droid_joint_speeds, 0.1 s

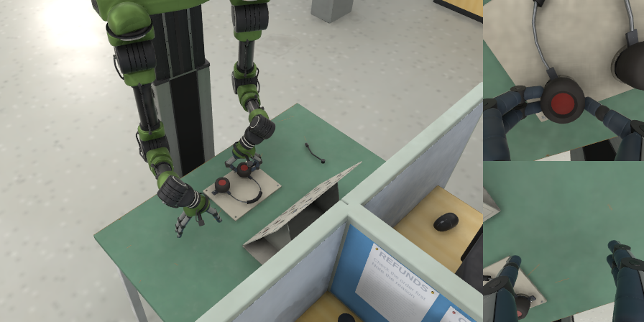R joints 13 4 112 43 -110 107, 473 -238 942, 0 0 -100, -20 -98 0, 126, tips 0 -75 145, 12 74 147, -12 74 146. L joints -21 -19 124 41 -100 101, 295 62 881, 1 0 -100, -33 -94 0, 50, tips 0 34 131, 12 -34 132, -12 -34 132. Torso joints 678. Base. Camera 1346 -614 2307, -57 36 -74, 53 85 0

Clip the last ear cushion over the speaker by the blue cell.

[0.00, 0.00, 0.00, 0.00, 0.00, 0.00, 0.00, 0.000, 0.000, 0.000, 0.000, 0.000, 0.000, 0.000, 0.000, 0.000, -0.01, 0.03, 0.09, 0.01, -0.08, 0.08, 0.72, 0.000, 0.083, 0.029, 0.000, -0.063, 0.014, 0.000, -0.064, 0.006, 0.000, 0.000, 0.000, 0.00]
